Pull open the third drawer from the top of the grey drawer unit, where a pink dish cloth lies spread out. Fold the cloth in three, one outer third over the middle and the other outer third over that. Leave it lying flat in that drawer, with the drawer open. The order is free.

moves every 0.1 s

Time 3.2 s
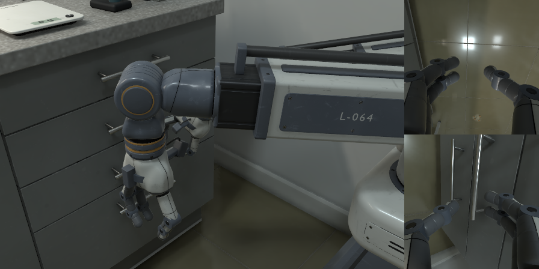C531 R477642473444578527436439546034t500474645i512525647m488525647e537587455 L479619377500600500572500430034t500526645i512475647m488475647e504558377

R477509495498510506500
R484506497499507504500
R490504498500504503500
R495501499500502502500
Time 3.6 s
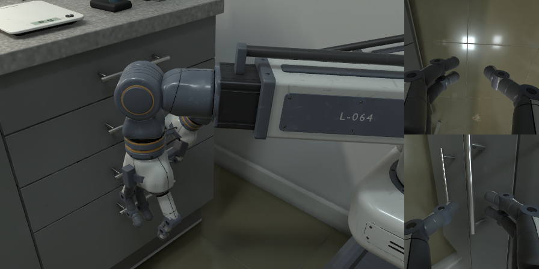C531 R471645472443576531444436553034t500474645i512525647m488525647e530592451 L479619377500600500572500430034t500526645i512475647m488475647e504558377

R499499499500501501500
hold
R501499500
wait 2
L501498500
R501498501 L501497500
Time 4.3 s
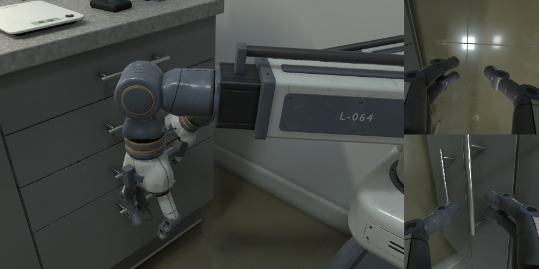C531 R470645472442575532445436553034t500474645i512525647m488525647e530593451 L479619377500600500572500430034t500526645i512475647m488475647e504558377

hold
hold
Ri500499500m500499500
R498502502t500501500i500498500m500498500
R494507504t500508498i500493498m500493498
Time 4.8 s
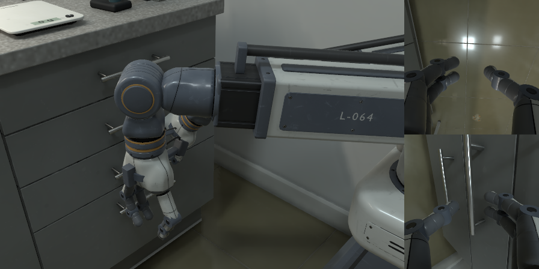C531 R470645473442575532445436553033t500474645i512524647m488524647e530593451 L479619377500600500572500430034t500526645i512475647m488475647e504558377

R491513505t500501500i500499500m500499500
R488516506t500509498i500493498m500493498
R487517507t500500501i500500501m500500501
R488517507t500504499i500496499m500496499
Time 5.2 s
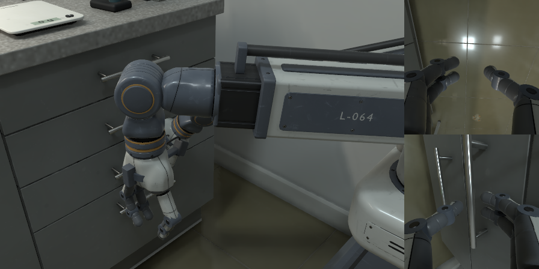C531 R465653475443575532445436553021t500481644i512519646m488519646e524599454 L479619377500600500572500430034t500526645i512475647m488475647e504558377

R490514506t500497502i500502501m500502501
R492509505
R497504503
R500501501
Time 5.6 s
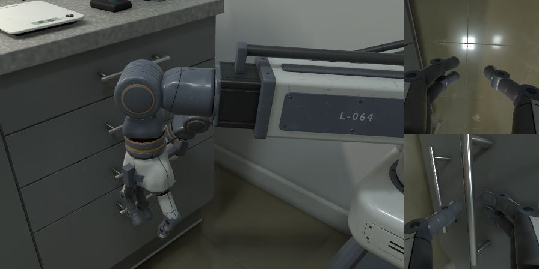C531 R461658477442575532445436553026t500478646i512520646m488520646e520603455 L479619377500600500572500430034t500526645i512475647m488475647e504558377

R501499500
hold
Rt500505500i500496500m500496500
Rt500506500
Rt500506500i500495500m500495500
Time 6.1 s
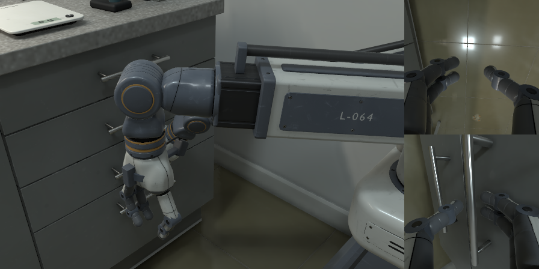C531 R462658477442575532445436553020t500481646i512518646m488518646e521604455 L479619377500600500572500430034t500526645i512475647m488475647e504558377

Rt500506500i500495500m500495500
Rt500506500i500495500m500495500
Rt500506500i500495500m500495500
Rt500506500i500495500m500495500
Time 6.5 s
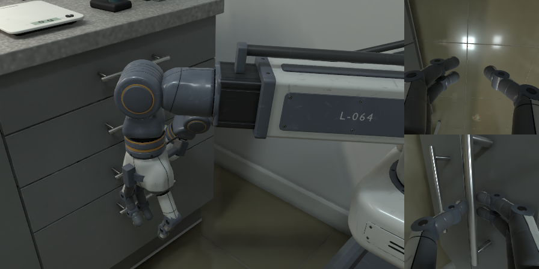C531 R462658477442575532445436553009t500487646i512513647m488513647e521604455 L479619377500600500572500430034t500526645i512475647m488475647e504558377

Rt500501499i500498500m500495500
Rt500500499i500500499m500495500
Rt500508496i500495498m500496498
Rt500515494i500490496m500493496
Rt500520491i500487495m500490494
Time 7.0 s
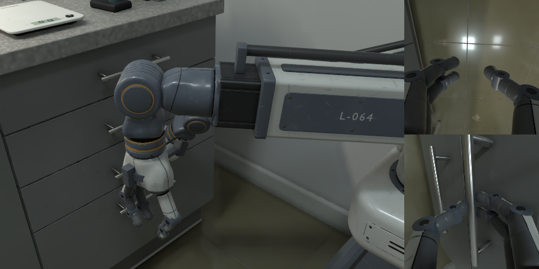C531 R462658477442575532445436553005t500489646i512512646m488510646e521604455 L479619377500600500572500430034t500526645i512475647m488475647e504558377

R501498499t500518492i500487495m500489495
R504497497
R508497493
R515497485t500515492i500486494
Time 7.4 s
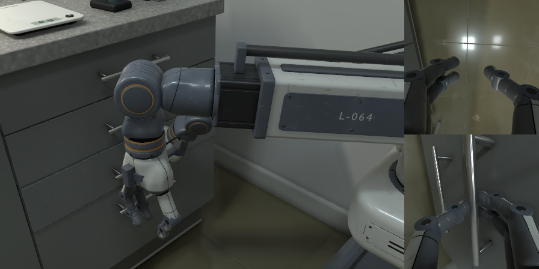C531 R463658476442575532445436553005t500492645i512515648m488513647e522604455 L479619377500600500572500430034t500526645i512475647m488475647e504558377

R523497477t500514493i500484493m500486494
R532496468t500514492i500483493m500485493
R537496464
R538497463500500500500
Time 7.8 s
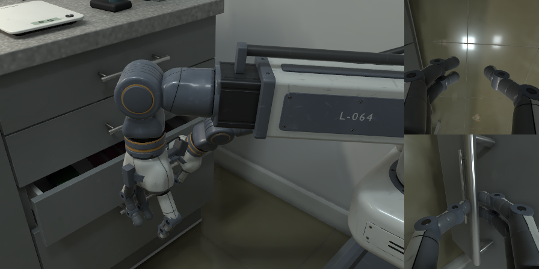C531 R476658464442575532445436553005t500492645i512514647m488513647e533603445 L479619377500600500572500430034t500526645i512475647m488475647e504558377

R538497463
R537497463
R536497465
R531497470i500485494m500487494
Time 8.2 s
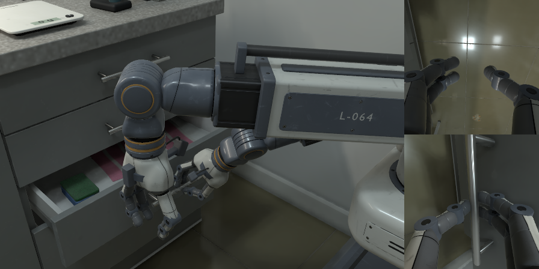C531 R491658449442575532445436553004t500492645i512514647m488512647e548603433 L479619377500600500572500430034t500526645i512475647m488475647e504558377

R525497475
R517497483
R511497489
R505497495
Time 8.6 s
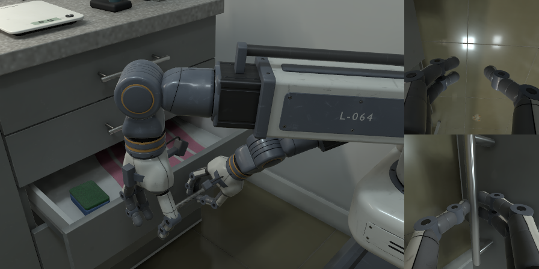C531 R497658443442575532445436553005t500492645i512514647m488512647e555602427 L479619377500600500572500430034t500526645i512475647m488475647e504558377

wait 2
Rt500512494i500490496m500491496
Rt500504498i500496499m500497499
Rt500499500i500501500m500501500
Rt500498500i500502500m500502500
Rt500497500i500503500m500503500
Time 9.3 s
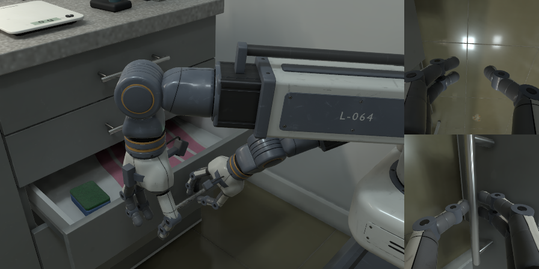C531 R497658443443575532445436553008t500490645i512515648m488514647e556602426 L479619377500600500572500430034t500526645i512475647m488475647e504558377

Rt500497500i500504500m500504500
Rt500486499i500511499m500511499
Rt500486500i500508499
Rt500489500
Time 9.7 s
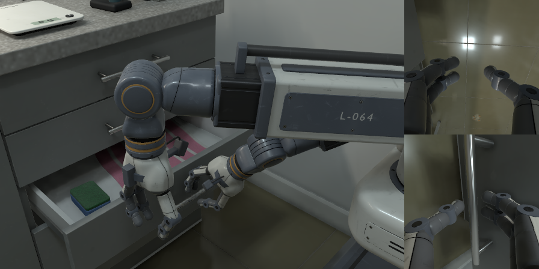C531 R497658442442575532445436553027t500478645i512523647m488522647e556602426 L479619377500600500572500430034t500526645i512475647m488475647e504558377

Rm500503500
R501498500
R503493498
R506486495
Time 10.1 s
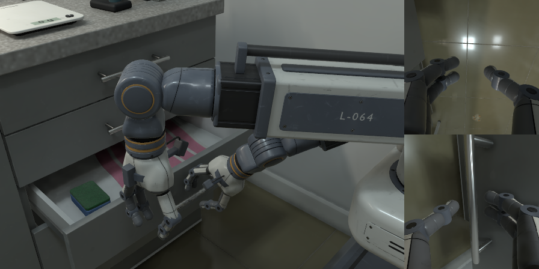C531 R498657442443575532445436553034t500474645i512525647m488525646e556601426 L479619377500600500572500430034t500526645i512475647m488475647e504558377

R509475492499500498500
R509464491497501495500
R503458497494502491500
R496458504492502486500
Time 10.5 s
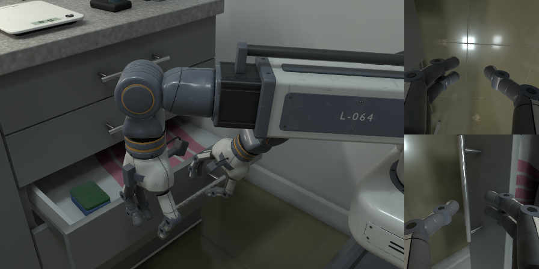C531 R501645439447579530442440556034t500474645i512525647m488525647e556587425 L479619377500600500572500430034t500526645i512475647m488475647e504558377

R490461510491501484500
R484467515491501484500
R475478524491502484500
R467487532490502484500
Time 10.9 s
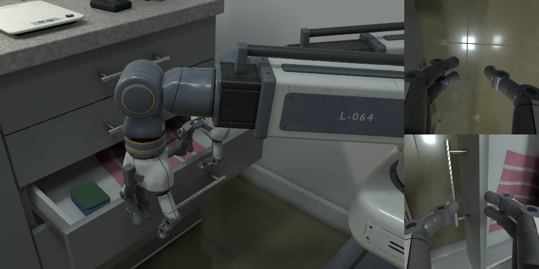C531 R494630446471594518432466565035t500474645i512525647m488525647e537570436 L479619377500600500572500430034t500526645i512475647m488475647e504558377

R462494537490501484500
R462499538491501486500
R467509533494502491500
R475520525496501497500
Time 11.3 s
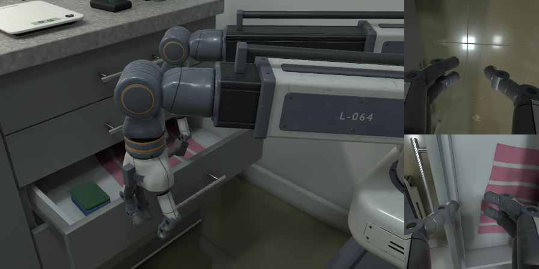C531 R480629459489599506428488569035t500474645i512525647m488525647e509568455 L479619377500600500572500430034t500526645i512475647m488475647e504558377

R487531514
R498535503499501501500
R507528494499501500500
R512517489500500497500
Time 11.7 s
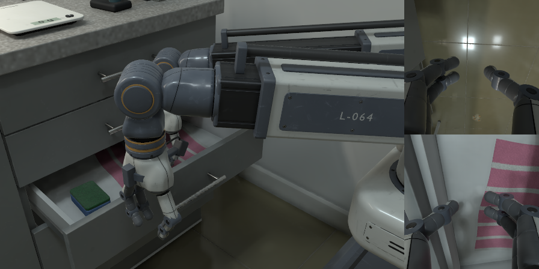C531 R476644463491600503429492570035t500474645i512525647m488525647e506580458 L479619377500600500572500430034t500526645i512475647m488475647e504558377

R516508485500500495500
R520502481499500495500
R527502474t500496501
R532501469500500499500
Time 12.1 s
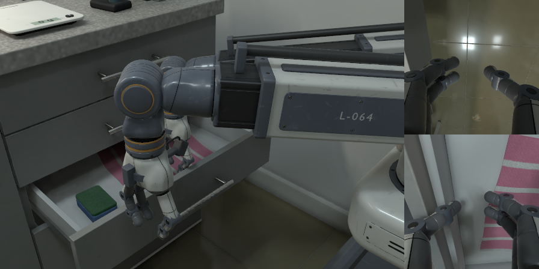C531 R484646456498600502429497570031t500477644i512525647m488525647e510581452 L479619377500600500572500430034t500526645i512475647m488475647e504558377

R534501466500500499500t500494501
R534500466t500494501
R534500467499500500500
R534500466t500495501
